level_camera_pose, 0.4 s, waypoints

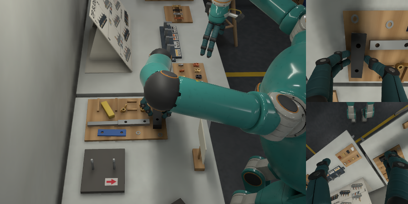R 232 730 1063, 0 100 0, -47 0 -88, 126, tips 0 -75 146, 12 74 147, -12 74 147. L 45 941 923, 0 100 0, -100 0 -1, 31, tips 0 25 145, 12 -23 146, -12 -23 146. Camera 971, 2 69 72, 100 -3 0
R558682516500600500453500412126t500500500i500500500m500500500 L511735481500600500400500499031t500500500i500500500m500500500

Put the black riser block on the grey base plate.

L511735481500600500400500499010t500482494i500514496m500514496
